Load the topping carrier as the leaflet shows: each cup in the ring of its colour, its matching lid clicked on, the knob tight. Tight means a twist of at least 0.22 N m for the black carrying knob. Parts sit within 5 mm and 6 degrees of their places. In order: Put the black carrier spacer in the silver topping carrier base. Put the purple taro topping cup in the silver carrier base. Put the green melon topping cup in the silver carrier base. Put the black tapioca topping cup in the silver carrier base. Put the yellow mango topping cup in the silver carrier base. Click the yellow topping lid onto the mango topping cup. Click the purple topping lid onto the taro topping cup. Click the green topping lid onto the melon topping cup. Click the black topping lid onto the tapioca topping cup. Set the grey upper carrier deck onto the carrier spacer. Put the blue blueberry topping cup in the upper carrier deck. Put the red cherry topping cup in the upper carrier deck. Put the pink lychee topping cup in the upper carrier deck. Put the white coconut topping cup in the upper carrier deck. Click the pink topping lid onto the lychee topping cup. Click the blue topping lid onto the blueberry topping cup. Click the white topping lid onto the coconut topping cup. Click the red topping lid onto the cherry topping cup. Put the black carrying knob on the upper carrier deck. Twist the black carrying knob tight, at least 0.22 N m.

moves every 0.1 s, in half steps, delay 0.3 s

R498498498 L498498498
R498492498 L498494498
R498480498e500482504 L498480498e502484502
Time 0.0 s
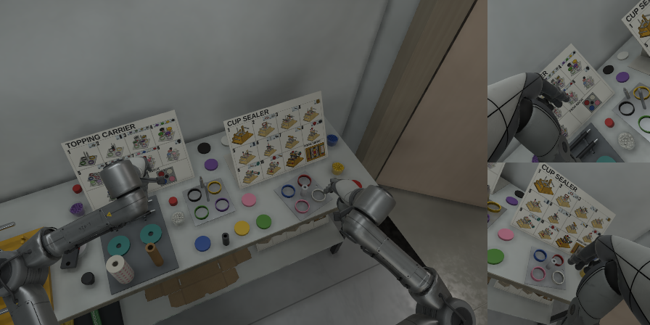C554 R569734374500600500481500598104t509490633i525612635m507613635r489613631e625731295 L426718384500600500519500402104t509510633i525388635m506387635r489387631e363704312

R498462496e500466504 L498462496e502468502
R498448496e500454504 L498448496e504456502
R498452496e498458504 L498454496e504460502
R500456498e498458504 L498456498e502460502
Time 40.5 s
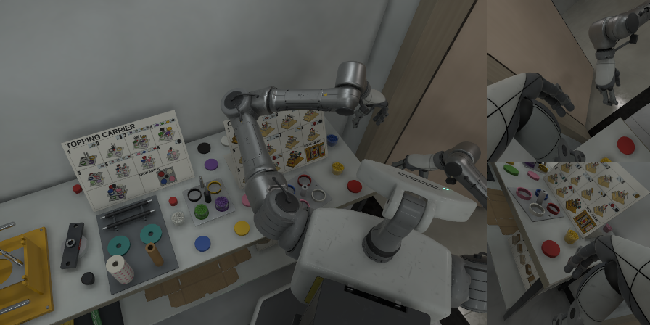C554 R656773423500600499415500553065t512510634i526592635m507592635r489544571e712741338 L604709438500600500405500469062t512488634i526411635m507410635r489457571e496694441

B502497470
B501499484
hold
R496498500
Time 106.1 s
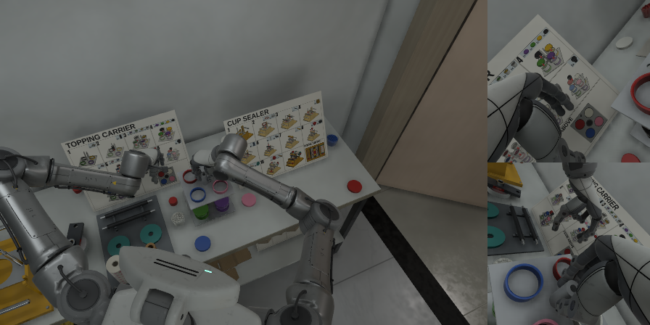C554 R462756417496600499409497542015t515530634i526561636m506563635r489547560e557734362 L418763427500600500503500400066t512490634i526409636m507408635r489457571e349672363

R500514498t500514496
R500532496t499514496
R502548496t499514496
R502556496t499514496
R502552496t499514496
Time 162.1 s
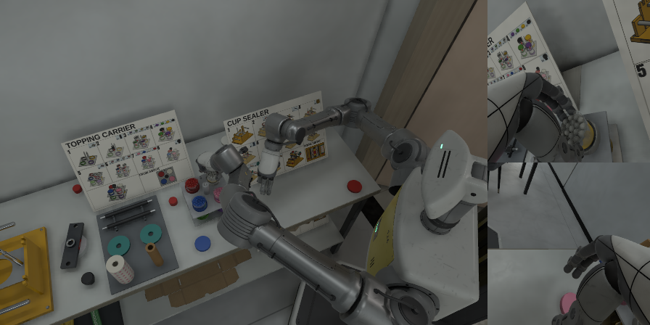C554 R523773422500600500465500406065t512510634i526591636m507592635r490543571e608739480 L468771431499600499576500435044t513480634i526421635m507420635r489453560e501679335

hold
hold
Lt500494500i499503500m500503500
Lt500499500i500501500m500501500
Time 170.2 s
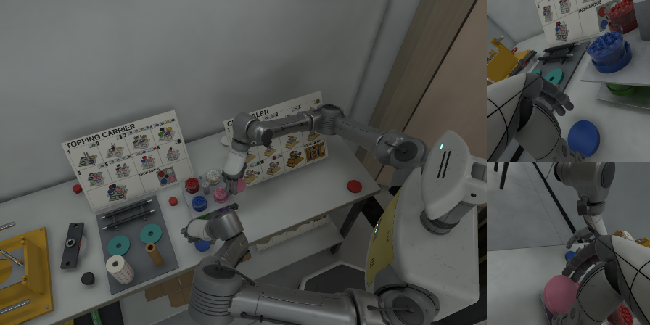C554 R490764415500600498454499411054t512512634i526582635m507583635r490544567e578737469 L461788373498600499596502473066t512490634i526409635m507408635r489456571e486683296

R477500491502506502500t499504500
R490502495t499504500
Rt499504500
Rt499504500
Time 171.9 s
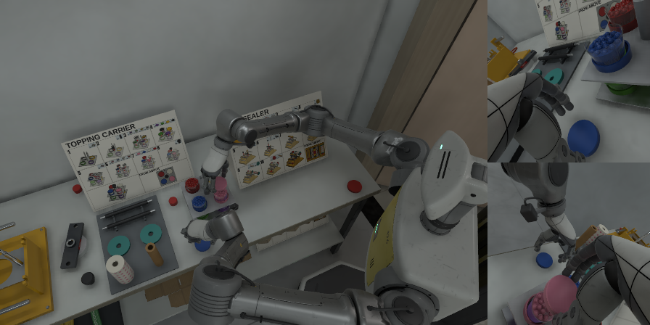C554 R476757411499600499443498418055t512511634i526582635m507583635r490544567e566732463 L461789372498600499596502473066t512490634i526409635m507408635r489456571e486683295

R502534498t499504500 L502530498e499526510
R504532498t499504500 L500520498
R504526498t499504500 L502510498500500500500
R502522498t499504500 Lt500498500i500501500m500501500
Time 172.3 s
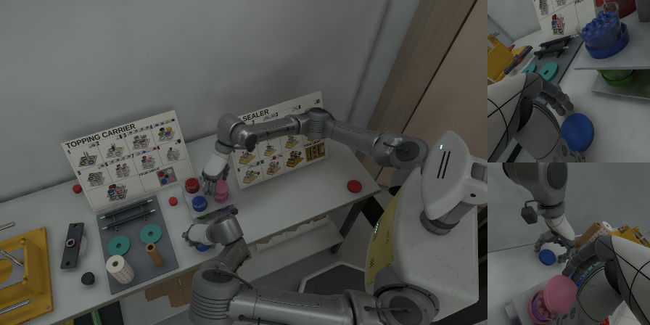C554 R476763411499600498443498418054t512511634i526582635m507583635r490544567e567735463 L461796372498600500596502473066t512490634i526409635m507408635r489456571e485689295

R500518498t499504500 Lt501495500i500505500m500505500
R500514498t499504500 Lt501495500
R502512498t499504500 Li500505500m500505500
R502510500t499504500 Li500505500m500505500
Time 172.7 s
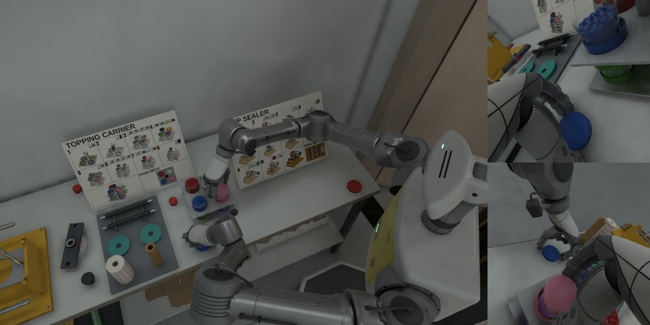C554 R476768411499600499443498418055t512511634i526582635m507583635r490544567e569738462 L461798372499600500596501473065t512490634i526409635m507408635r489456571e485690296

R500506500t499504500 Lt501495500i500505500m500505500
Rt499504500 Li500505500m500505500
Rt499504499 Lt501494500i500505500m500505500
Rt499504499 Lt500499500i500505500m500505500
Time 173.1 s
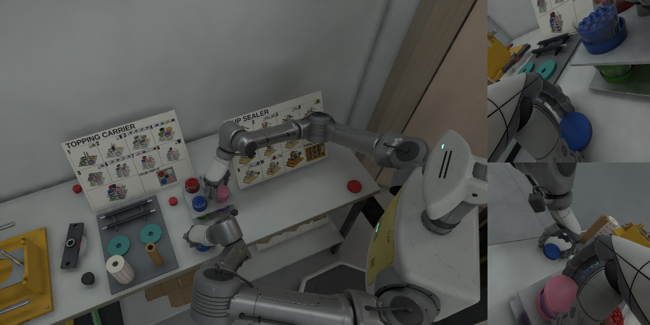C554 R476771411499600498443498418055t512511634i526582635m507583635r490544567e569739462 L461798372499600500596501473059t512489634i526415636m507414635r489456571e485690296

Rt499504499 Li500506500m499500500
Rt499504500 Lt500495500i500501499m500501499
Rt499504500 Lr500500498
Rt499504500 Lt501494500r500500497
Rt499503500i500498500 Li500501500m500502500
R502498500t500501500i500499500 L500502498r500500498
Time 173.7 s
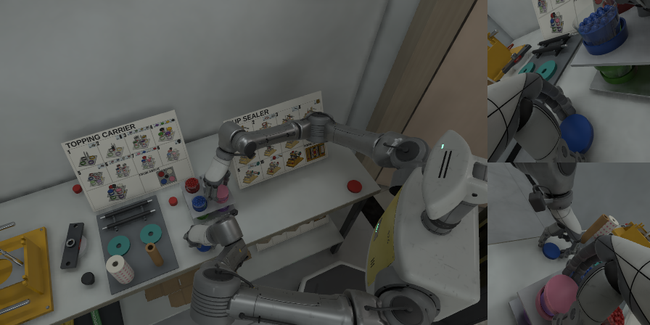C554 R476771411499600498443498418054t512511633i526582635m507583635r490544567e569740462 L461798372498600500596502473056t512491634i526420636m507418635r489456571e485690296

R502496500t500499500i500501500m500501500 L500496498
R502494500 L500482498
R502492498t500499500i500501500m500502500 L502466498
R502492498t500499500i500501500 L504444498
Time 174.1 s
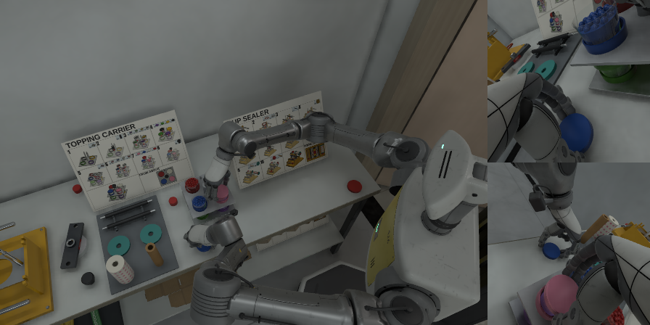C554 R476771411499600499443498418055t512511634i526582635m507583635r490544567e569740462 L461798372499600500596501473055t512490634i526419635m507418635r489456568e485690296

R502492498t500497500i500503500m500503500 L504430498e506446497
R502490496t499496500i500507500m500506500r500500501 L502428500e508442497
R502484498t500498500i500508500m500507500r500499502 L498434504e508450497
R513478506t500501500r500499503 L498440518500504500500e509458507
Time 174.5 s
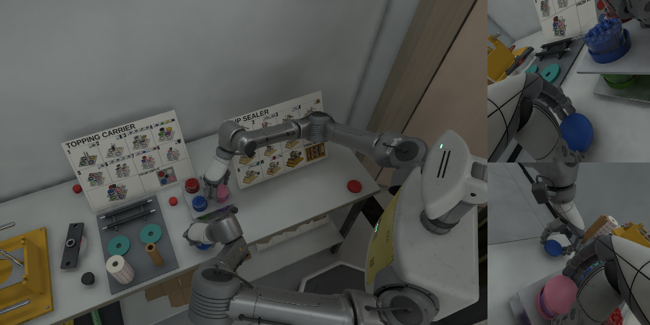C554 R476770411499600499443498418057t512510634i526583635m507584635r490544567e569739462 L461791372498600500596502473055t512489634i526418635m507418635r489456568e486685295

R529474515r500499503 L498440534500510500500e512460519
R555472530t500503500 L498434554498518500500e515458530
R580468543500500498500 L496426570498524500500e518456538
R588480546 L495426578500528500500e519458542
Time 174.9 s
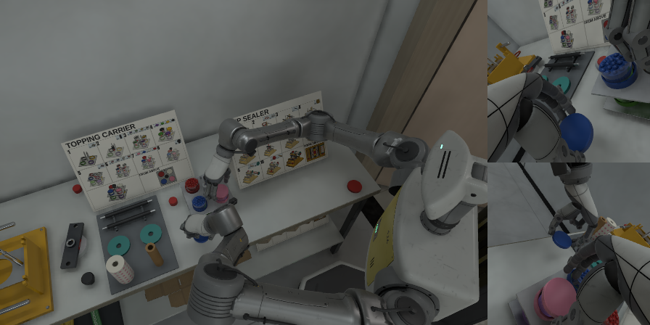C554 R477767412499600499443498418067t512507634i526591635m507591635r490544569e570738463 L460778374498600501596502472055t512489634i526418635m507418635r489456568e487674294

R580494539502500498500 L495430578500528500500
R557504526 L494448570500526500500
R534508516 L491468559502522500500
R515506506 L493488544502514500500
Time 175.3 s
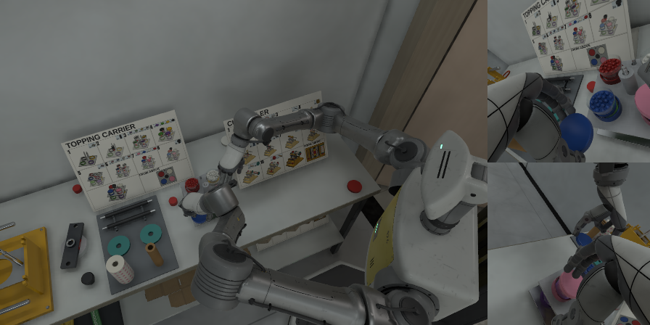C554 R491762420499600499442499418066t512510634i526592635m507592635r490543571e582736472 L459763387498600500590501457055t512489634i526418635m507418635r489456568e491664301

L495500528502508502500
R502498498500500498500 L498502514
L502500502
hold
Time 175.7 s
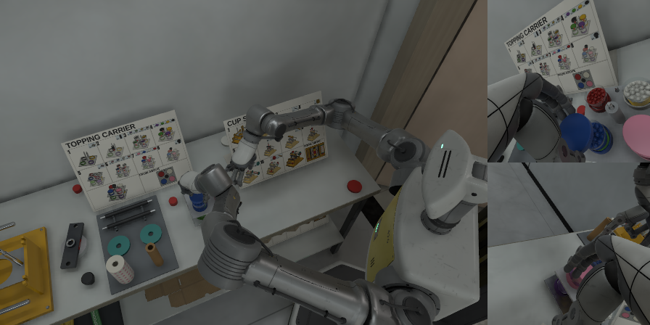C554 R500763424499600500442499418065t512510634i526592635m507592635r490543571e591736476 L458756400499600500582501443055t512489634i526418635m507418635r489456568e494661309

hold
hold
hold
R500498496
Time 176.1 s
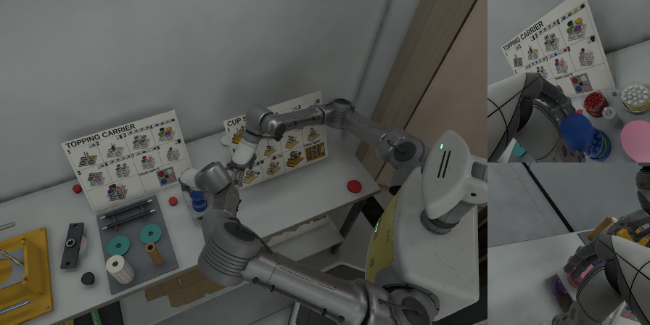C554 R500763424500600500442500418065t512510634i526592635m507592635r490543571e591736476 L458757403498600500581502442055t512489634i526418635m507418635r489456568e494663310

L500498496
R500498496
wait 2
L500506498e501506510
L498516498500500498500
L498526498
L498532496
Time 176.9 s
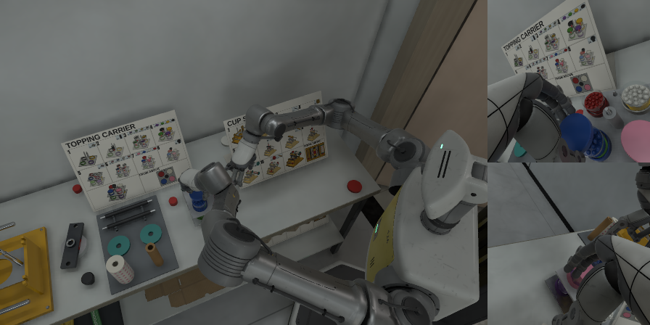C554 R500763424500600500442500418065t512510634i526592635m507592635r490543571e590736476 L457757402498600500581502442055t512489634i526418635m507418635r489456568e494663310

L500534496
L500530496
L502524498
L502520498
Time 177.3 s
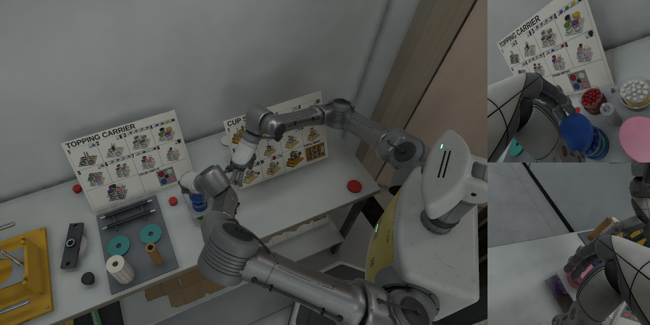C554 R500763424500600500442500418065t512510634i526592635m507592635r490543571e590736476 L457762402499600500581501442055t512489634i526418635m507418635r489456568e493666311

L502518498
L502516496e499514508
L500512496
L500510498
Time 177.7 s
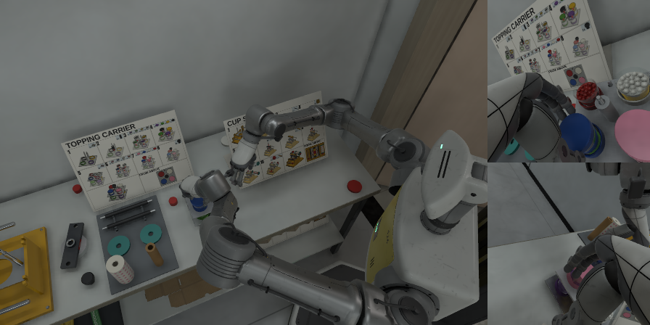C554 R500763424500600500442500418065t512510634i526592635m507592635r490543571e590736476 L457768402499600500581501442055t512489634i526418635m507418635r489456568e492671311

hold
hold
hold
L500498496t501498500m500501500
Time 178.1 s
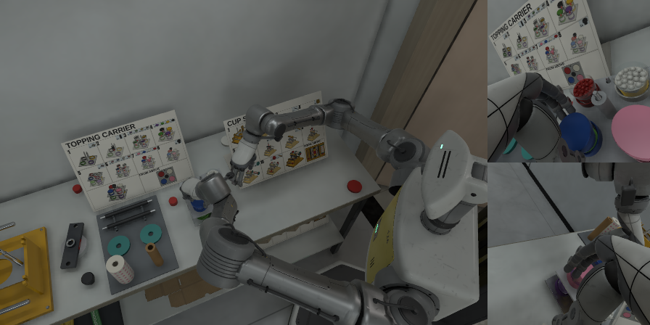C554 R500763424500600500442500418065t512510634i526592635m507592635r490543571e590736476 L457771402499600500581501442055t512489634i526418635m507418635r489456568e491673312

L500496496t500501500i500501500m500501500
L500494496i500499500m500499500
L500492498t500501500
L502492498t500501500i500498500m500498500
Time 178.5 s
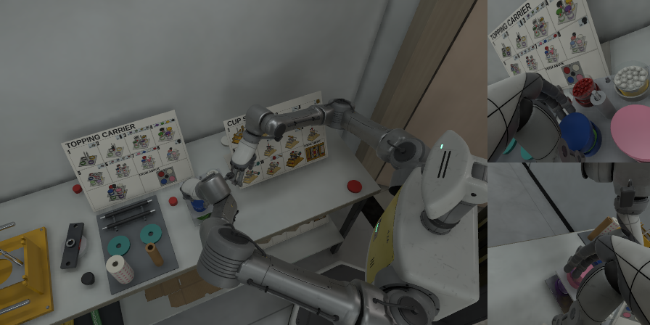C554 R500763424500600500442500418065t512510634i526592635m507592635r490543571e590736476 L457771403499600500581501442055t512489634i526418635m507418635r489456568e491673312

L502492498i500498500m500498500
L502490498t499505500i500495500m500495500
L500486496t500503500i500492500m500492500r500500502
L499476492t500501500r500500503
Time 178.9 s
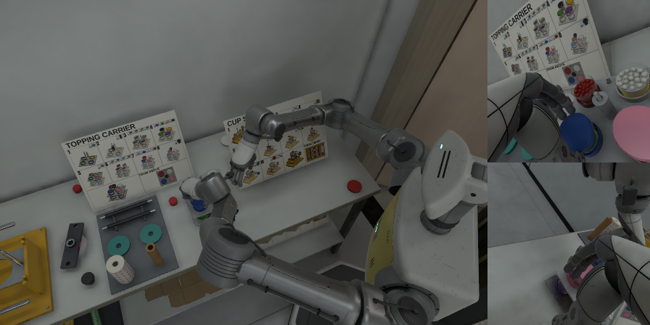C554 R500763424500600500442500418065t512510634i526592635m507592635r490543571e590736476 L457770403499600500581501442057t512490634i526417635m507417635r489456568e491673312

L494466485t500498500i499496500
L485448470t500497500r500500502e504464480
L475434455e508448467
L468426442e511442457
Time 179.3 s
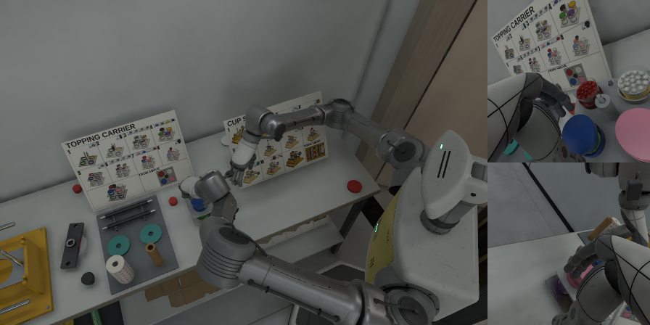C554 R500763424500600500442500418065t512510634i526592635m507592635r490543571e590736476 L456767402499600500581501442068t511493634i526410635m507409635r489456569e492671311

L465422434
L463422432t500499500
L463422430498500500500
L464422428e521446454
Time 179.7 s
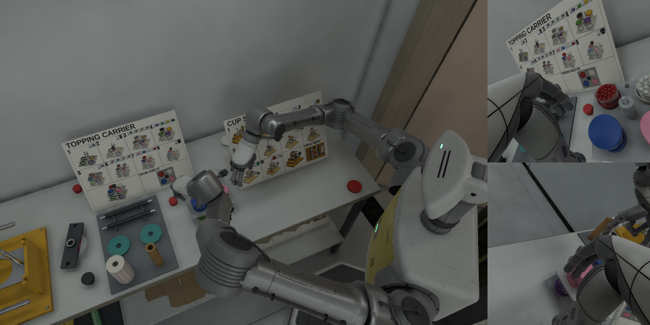C554 R500763424500600500442500418065t512510634i526592635m507592635r490543571e590736476 L451755394498600501581502442066t512491634i525409635m507408635r489456571e493660303

L462420425e516460445
L460422425e511478439
L460430427498500498500e510486445
L465440438e510486461
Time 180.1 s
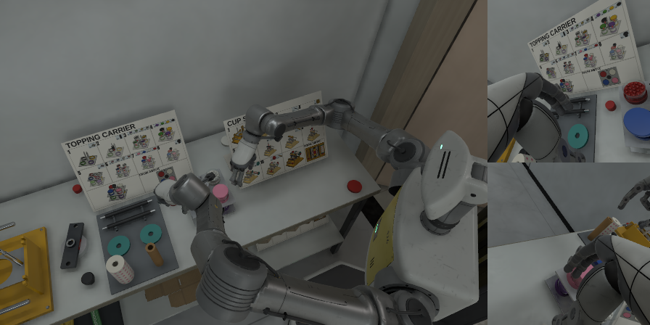C554 R500763424500600500442500418065t512510634i526592635m507592635r490543571e590736476 L443739380499600500581501442066t512490634i525409635m507408635r489456571e497649290

L473454449
L484474464
L488488477
L493496487
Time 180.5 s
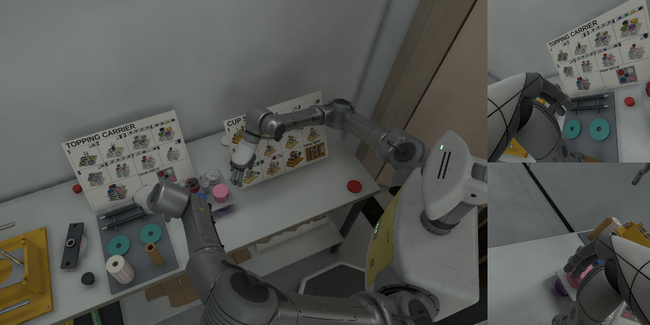C554 R500763424500600500442500418065t512510634i526592635m507592635r490543571e590736476 L435724365499600500581501442066t512490634i525409635m507408635r489456571e500644278

hold
hold
hold
hold
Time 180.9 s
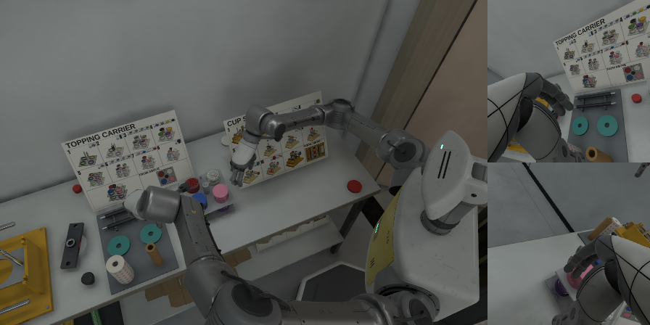C554 R500763424500600500442500418065t512510634i526592635m507592635r490543571e590736476 L432721360499600500581500442066t512490634i525409635m507408635r489456571e500643274

hold
L504498500
hold
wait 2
B500501498
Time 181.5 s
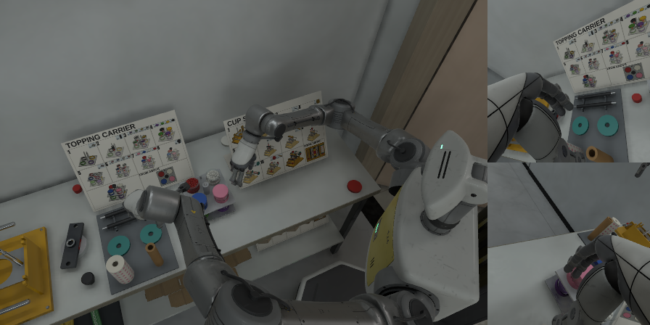C554 R500763424500600500442500418065t512510634i526592635m507592635r490543571e590736476 L432721360499600500581500442066t512490634i525409635m507408635r489456571e500643274

B501504492
B502508483
B504513474
B505517465
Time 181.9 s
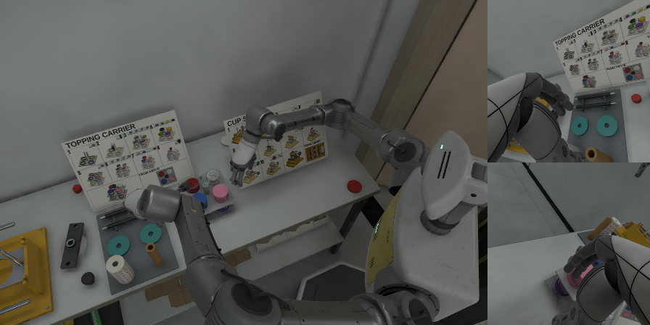C554 R500763424500600500442500419065t512510634i526592635m507592635r490543571e591736476 L432721361499600500581500441066t512490634i525409635m507408635r489456571e500643274

B506521456
B507524448
B508528441
B510531435
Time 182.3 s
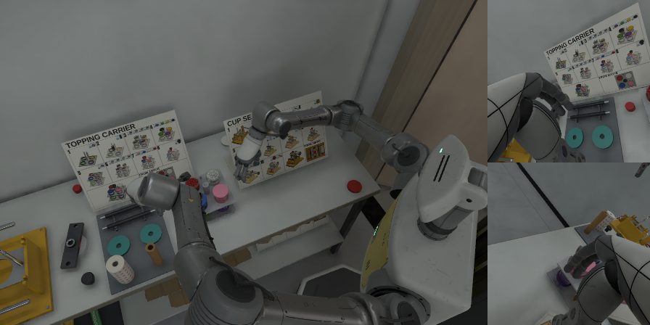C554 R505763429500600500435500424065t512510634i526592635m507592635r490543571e598736473 L431721372499600500576500435066t512490634i525409635m507408635r489456571e493643279

B511533429
B512535424
B512537420
B512539417
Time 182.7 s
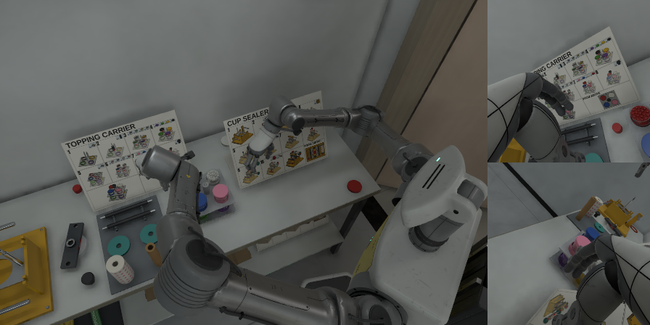C554 R516763439500600500423500436065t512510634i526592635m507592635r490543571e615736466 L434721395499600500563500422066t512490634i525409635m507408635r489456571e479643292

B513540416
B513540415
B513539416
B513539417
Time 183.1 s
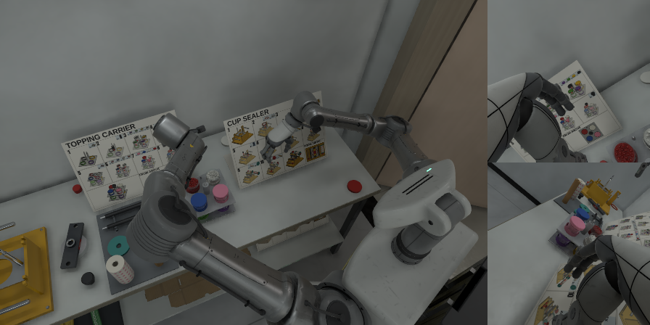C554 R534763448500600500410500456065t512510634i526592635m507592635r490543571e636736452 L444721425499600500543500410066t512490634i525409635m507408635r489456571e464643314

B513538420
B512536423
B511533428
B509531434
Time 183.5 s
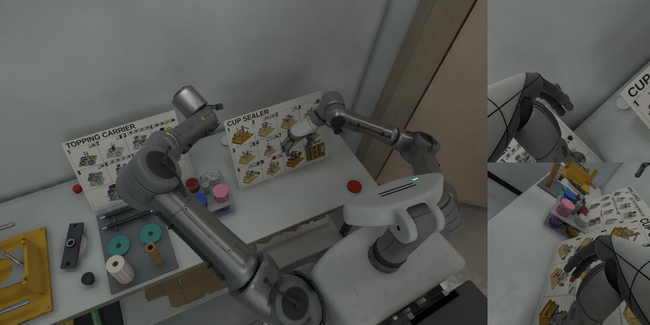C554 R553763454500600500402500480065t512510634i526592635m507592635r490543571e653736432 L460721453499600500520500402066t512490634i525409635m507408635r489456571e453643340

B508528440
B508525446
B507522454
B505518463
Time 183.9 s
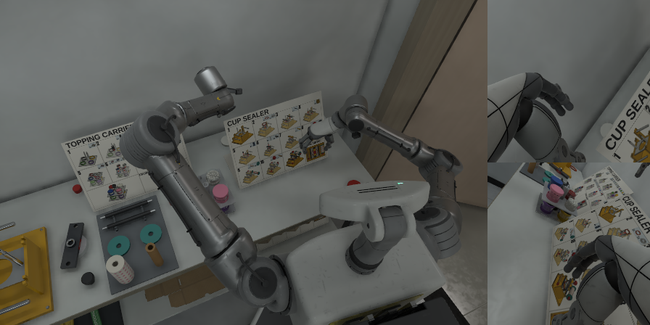C554 R571763454500600500400500500065t512510634i526592635m507592635r490543571e665736412 L480721473499600500499500400066t512490634i525409635m507408635r489456571e449643365

B504513472
B502509480
B501505489
hold
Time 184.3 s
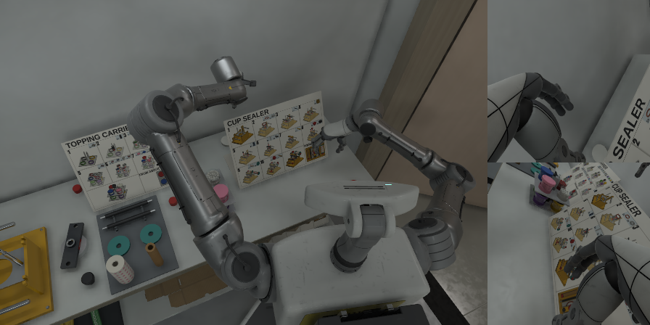C554 R581763453500600500401500513065t512510634i526592635m507592635r490543571e669736398 L493721483499600500487500401066t512490634i525409635m507408635r489456571e449643381

hold
hold
R502508496 L494506499500504500500
R509520493500502500500 L486518502500508500500
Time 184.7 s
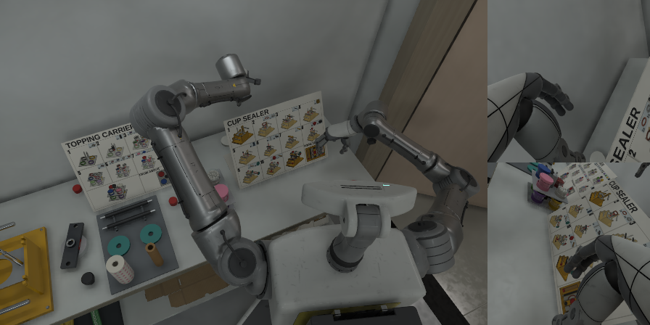C554 R584763452500600500401500516065t512510634i526592635m507592635r490543571e670736394 L497721484499600500484500401066t512490634i525409635m507408635r489456571e450643385

R522538484500506500500 L473536505500516500500
R537552474500510500500 L467550508500522500500
R555558462502516500500 L465556508500526498500
R567558455502520500500 L467558508502528498500
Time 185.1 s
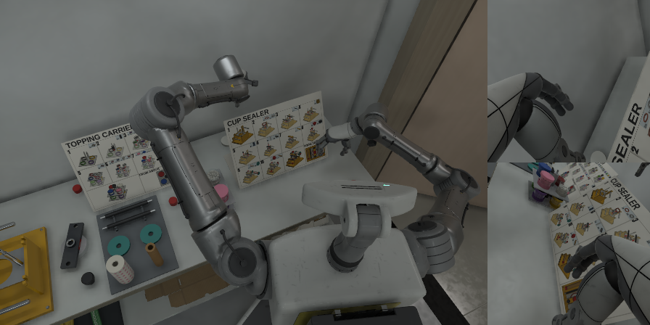C554 R585766451500600500401500517065t512510634i526592635m507592635r490543571e671737392 L495723485499600500480500402066t512490634i525409635m507408635r489456571e449645386

R576554452500520502500 L465564506502528498500e478562518
R574550452500518502500 L465574504500528500500
R565542457500516500500 L465584504500532500500
R552534465500514500500 L461592504502536498500
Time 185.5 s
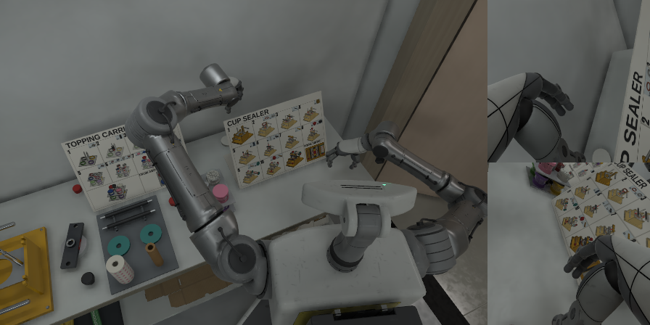C554 R597779444499600500404499528065t512510634i526592635m507592635r490543571e681742379 L488736488500600501461500408066t512490634i525409635m507408635r489456571e443655388

R535522476500510500500 L463596504502536498500
R522512484500506498500 L468594502502534500500e492604519
L481584506500530500500e510592521
R502500496 L491574509500526500500e521586524
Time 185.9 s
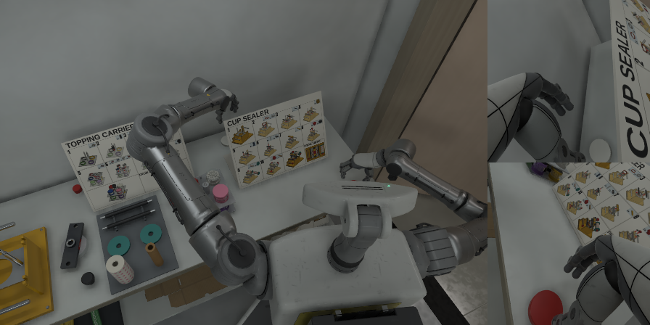C554 R610787436498600501408498539065t512510634i526592635m507592635r490543571e690743362 L480754489500600501440501420066t512490634i525409635m507408635r489456571e437672391

Re497502506 L498572514502522500500e533584528
R500498498 L502574516502520500500e543580529
L507570513500518500500e551576530
L509562507500516500500e550562524
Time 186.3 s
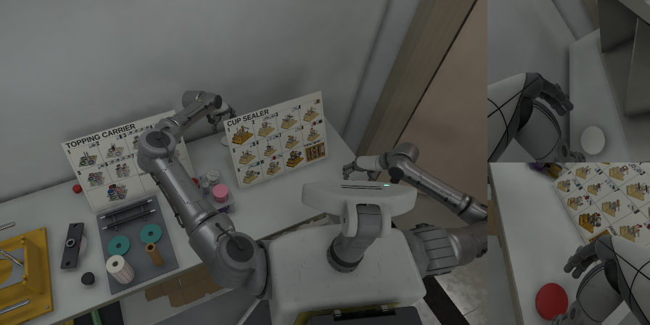C554 R612788434499600501409499541065t512510634i526592635m507592635r490543571e692742358 L476772491501600501425501434066t512490634i525409635m507408635r489456571e437691395

L508544505502510500500
L506526503502506500500
hold
L502500498
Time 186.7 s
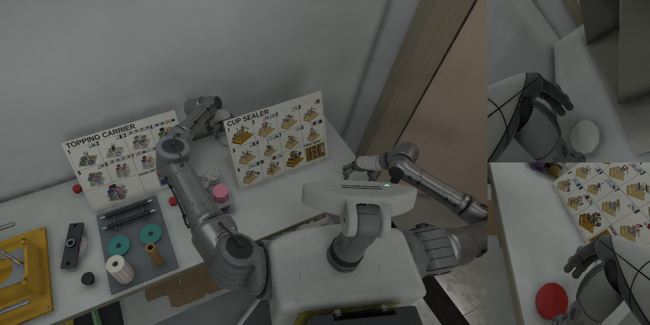C554 R612788434499600501409499540065t512510634i526592635m507592635r490543571e692742358 L478786494501600501417501444066t512490634i525409635m507408635r489456571e445706400

hold
hold
hold
hold
